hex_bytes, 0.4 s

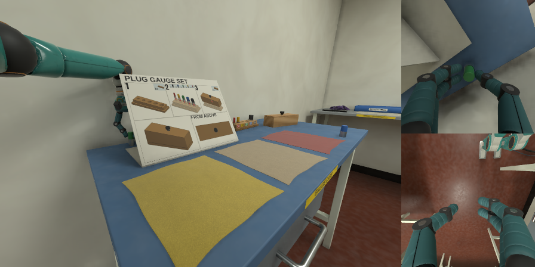R 372 59 -178, 0 100 1, -70 -1 72, 36, tips 0 -27 146, 12 26 147, -12 26 147. L -279 153 609, 3 100 2, -100 3 0, 23, tips 0 21 146, 12 -20 147, -12 -20 146. Base. Head 46 14. Camera 1064, 0 25 97, 100 0 0

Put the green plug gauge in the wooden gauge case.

800800800800800800B5C800800800800800800800800800800800800800800800EC98007B980180084680180084A800800800800800800
